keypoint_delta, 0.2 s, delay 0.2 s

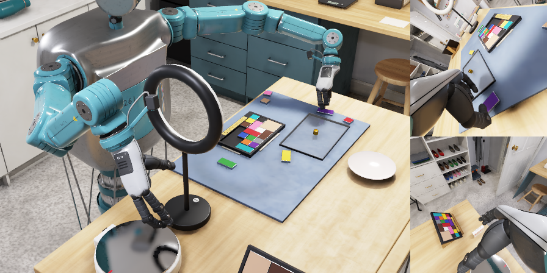R -79 681 799, 56 75 34, -5 44 -90, 96, tips 15 -12 123, 21 106 124, 4 106 125. L 402 970 1585, 19 98 -9, 40 1 91, 20, tips 17 -22 107, 17 -71 108, 7 -43 74. Base. Camera 1010, -1 57 82, 100 1 0

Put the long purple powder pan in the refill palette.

R500499500 L505507501501499498505499506t500500500i500500500m500500500 B500500500
